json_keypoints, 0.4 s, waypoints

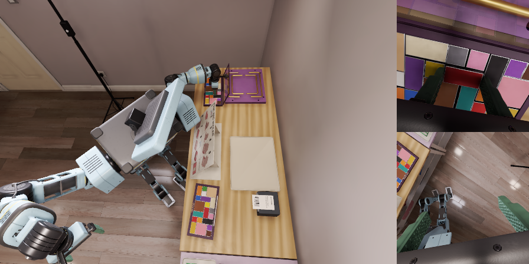R 358 -398 530, 0 0 -100, 0 -100 0, 110. L -105 688 27, 0 0 -100, 69 -72 0, 58. Base. Camera 690 -109 1310, -41 30 -86, 69 72 -7
{"right": {"points": [358.2, -398.1, 649.9, 358.2, -333.1, 529.9, 358.2, -463.1, 530.0]}, "left": {"points": [-104.6, 688.3, 146.8, -77.8, 659.6, 26.8, -131.9, 716.5, 26.8]}, "base": [0.0, 0.0, 0.000]}

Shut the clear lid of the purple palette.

{"right": {"points": [358.3, -398.4, 650.5, 358.4, -333.4, 530.5, 358.4, -463.4, 530.5]}, "left": {"points": [-104.6, 688.4, 146.9, -72.7, 654.2, 26.9, -137.1, 721.9, 26.9]}, "base": [0.3, -0.5, -0.001]}
